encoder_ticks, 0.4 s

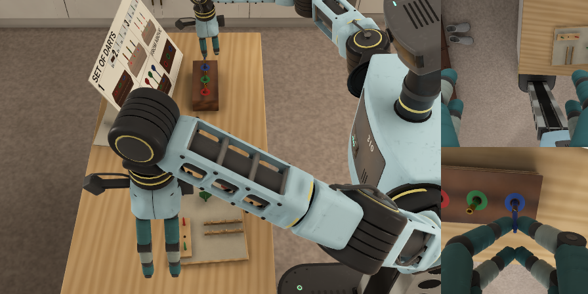R joints 77 77 -86 63 -90 86 -107, 430 -595 118, -8 0 -100, 7 -100 0, 1, tips 18 -8 131, 19 9 131, -19 7 130, -19 -6 130. L joints 144 23 -129 47 -47 115 -74, 501 268 525, 0 0 -100, 0 -100 0, 112, tips 19 66 131, 19 -66 131, -19 -66 131, -19 66 131. Torso joints 732. Base. Camera 423 666 1194, -1 -63 -78, -100 3 -1
2929,2920,1074,2767,1021,3027,825,1,18,-8,131,19,9,131,-19,7,130,-19,-6,130,3688,2313,584,2582,1519,3357,1210,112,19,66,131,19,-66,131,-19,-66,131,-19,66,131,732,0,0,2048

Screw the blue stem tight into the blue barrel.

2913,2917,1095,2765,1067,3020,1519,0,18,-3,129,19,2,129,-19,3,129,-19,-3,129,3688,2311,585,2579,1519,3358,1209,112,19,66,131,19,-66,131,-19,-66,131,-19,66,131,731,0,0,2048
